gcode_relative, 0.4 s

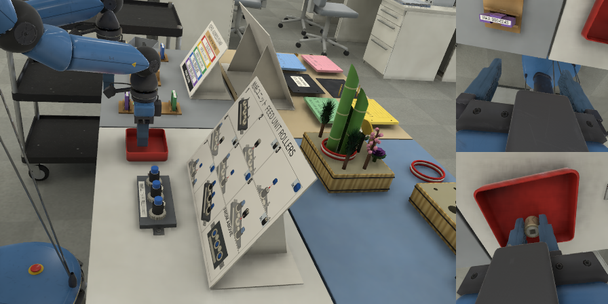R 424 172 33, 0 -1 -100, 28 -96 0, 24. L 290 310 131, 0 0 -100, 28 -96 0, 94. Base. Camera 645 -816 651, 1 85 -53, 99 7 14

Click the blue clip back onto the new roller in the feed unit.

T1 G91 G1 X-0.5 Y-0.7 Z-11.0 A0.0 B0.0 C0.0 S0.0
